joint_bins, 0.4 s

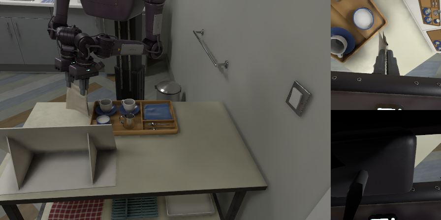R joints 8 15 -52 113 26 -103 -47, 384 -35 209, 17 -5 -98, 94 -28 17, 3. L joints -5 1 -23 114 -17 -99 -68, 410 59 208, 17 -5 -98, 94 -28 17, 3. Torso joints 941. Base. Camera 1107 657 758, -77 -25 -58, -36 93 7

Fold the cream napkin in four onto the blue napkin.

128 128 128 128 128 128 128 8 128 128 128 128 128 128 128 8 128 117 146 178
